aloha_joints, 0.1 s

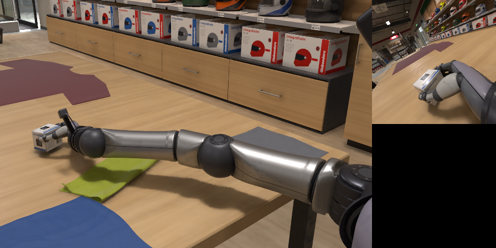R joints 93 36 77 28 26 38 -19, 757 -493 48, 96 -13 -26, -14 -99 0, 59, tips 13 6 105, 17 78 107, 3 76 105, -10 76 102. Torso joints 519. Camera 338 458 473, 6 -92 -38, -100 -6 0
[1.615, 0.624, 1.346, 0.481, 0.460, 0.660, -0.336, 0.73, 0.013, 0.006, 0.105, 0.017, 0.078, 0.107, 0.003, 0.076, 0.105, -0.010, 0.076, 0.102, 0.519]

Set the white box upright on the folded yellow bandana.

[1.676, 0.718, 1.336, 0.672, 0.443, 0.755, -0.328, 0.55, 0.013, 0.018, 0.104, 0.017, 0.075, 0.108, 0.004, 0.066, 0.104, -0.010, 0.074, 0.102, 0.519]
